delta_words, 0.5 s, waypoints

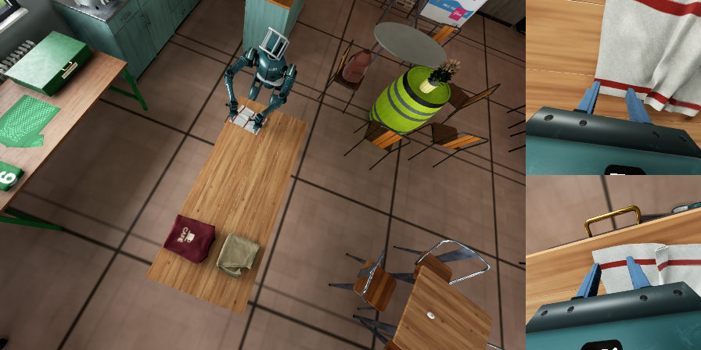R -20 1913 1322, 0 100 0, 37 0 93, 46. L 222 1913 1202, 0 100 0, 46 0 89, 46. Base. Camera 2724, 14 93 35, 99 -15 0

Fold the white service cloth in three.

R down 15 near 1 tipaway 0 L left 1 down 16 near 2 tipaway 0 B500500500
